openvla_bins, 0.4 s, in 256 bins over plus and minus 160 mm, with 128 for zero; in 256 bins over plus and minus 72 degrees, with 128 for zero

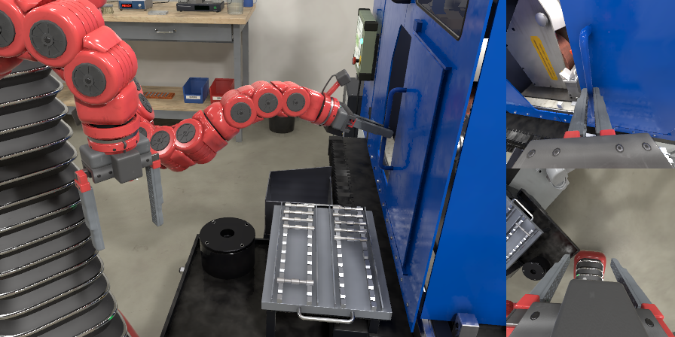R -179 86 657, 0 87 49, -78 30 -54, 80. L 295 -83 1021, 92 27 27, 11 49 -87, 10. Camera 856, 0 -87 -49

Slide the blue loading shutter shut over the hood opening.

128 128 128 128 128 128 255 129 121 138 128 128 128 22
